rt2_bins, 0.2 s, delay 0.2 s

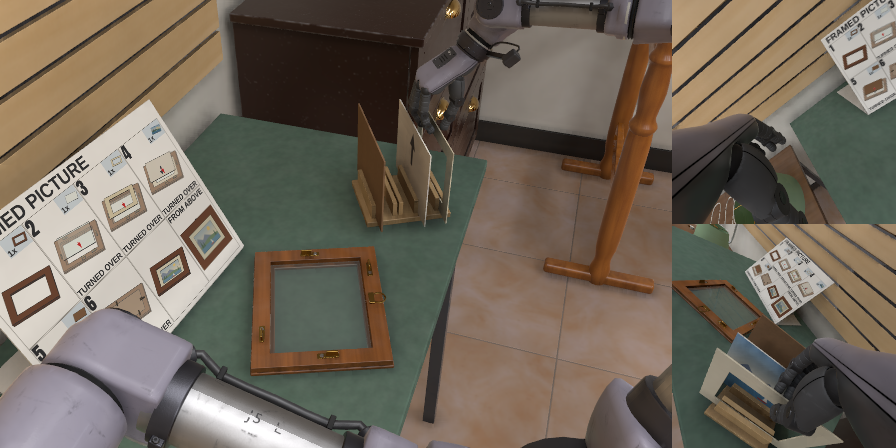R 446 -499 1012, 0 0 -100, 85 52 0, 12, tips 15 33 124, 22 60 125, 5 60 125, -12 61 122, -31 62 109. L 593 425 1119, 0 0 -100, -100 0 0, 96, tips 15 12 123, 26 -105 124, 5 -106 125, -16 -106 122, -40 -102 103. Camera 247 604 1667, 26 -74 -62, -94 -33 -1

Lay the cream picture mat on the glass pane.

0 128 129 127 128 128 128 225 128 128 128 128 128 128 128 128 128 128 128 128 128 128 128 128 128 128 128 128 128 0 128 128 128 128 128 128 128 128 128 128 128 128 128 128 128
